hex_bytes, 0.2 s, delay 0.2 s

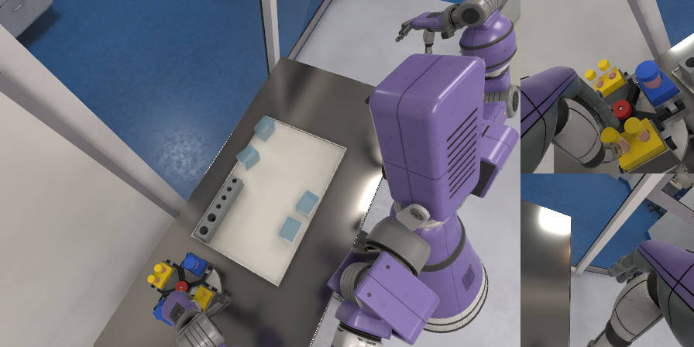R 410 747 748, 0 100 0, -56 0 83, 96, tips 15 -12 123, 21 106 124, 4 106 125, -12 107 122. L -268 827 3, -1 100 1, 88 1 -48, 17, tips 14 -29 124, 24 -60 126, 5 -62 125, -10 -43 56. Base. Camera 1030, -10 91 41, 99 11 0

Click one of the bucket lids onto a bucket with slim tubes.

800800800800800800000800800800800800800800800800800800800A787497E67E580A86473280C88780180077880180D76680080180883F800800800
